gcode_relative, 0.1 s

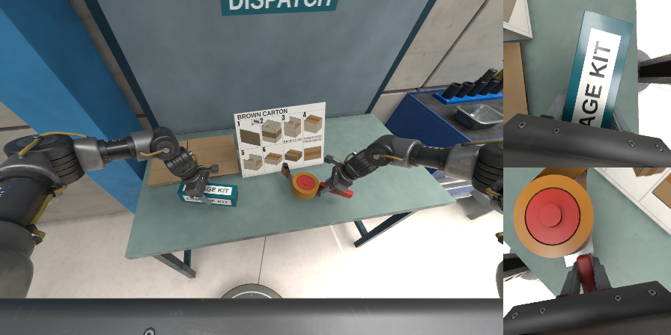R 550 -309 916, 13 31 -94, 93 -38 0, 22. L 500 164 944, -3 -30 -95, -99 11 0, 58. Base. Head 0 52. Camera 127 0 1588, 62 0 -78, 0 -100 0

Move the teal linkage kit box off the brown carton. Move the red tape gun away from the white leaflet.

T1 G91 G1 X-4.5 Y-7.3 Z-0.1 A0.2 B0.0 C-4.0 S0.1
T2 G91 G1 X0.0 Y0.0 Z0.0 A0.0 B0.0 C0.0 S47.8
